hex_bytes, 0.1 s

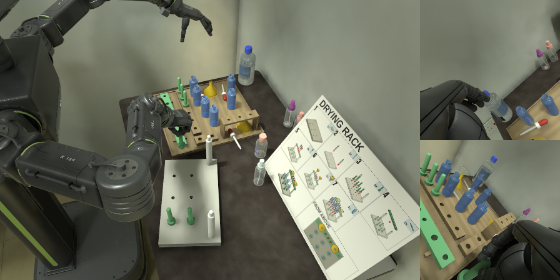R -101 745 697, 2 100 5, 77 -5 63, 2, tips 11 31 104, 22 47 106, 5 44 104, -9 36 47, -18 35 43. L -54 611 1024, 12 99 -6, -97 10 -23, 81, tips 13 10 103, 18 -89 104, 3 -90 105, -11 -90 102, -24 -88 86. Base. Camera 875, -1 75 67, 100 1 0

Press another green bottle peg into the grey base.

71F77D7FC7E68027FFFFF8008008007FE7F17FA800800800800800800800800800800800800800800800000800800800800800800800800800800800800800800800800800800
